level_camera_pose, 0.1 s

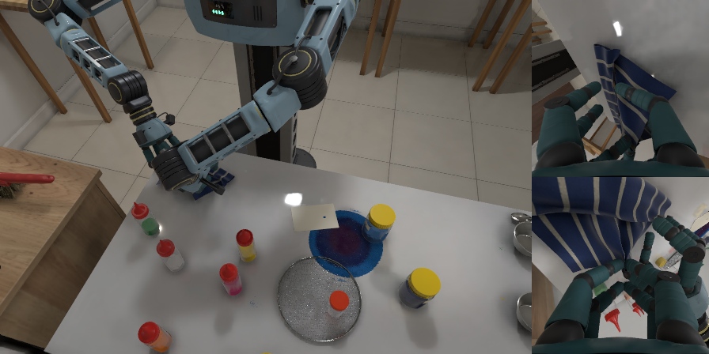R -262 661 517, 37 77 -52, 86 -50 -12, 0, tips 19 -3 131, 19 13 130, -19 11 131, -19 -1 131. L -194 694 524, 3 83 56, -52 49 -70, 17, tips 19 0 127, 19 -33 131, -19 -33 131, -19 33 131. Base. Camera 735, -3 80 59, 100 4 0
R434665379537577448586450488000t500500500i500500500m500500500r500500500 L452674381503583556448549430017t500500500i500500500m500500500r500500500 B500500500

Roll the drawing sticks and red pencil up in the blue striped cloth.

Rt500503498i500495498m500494498r500505497 L452673382504582557448550431017
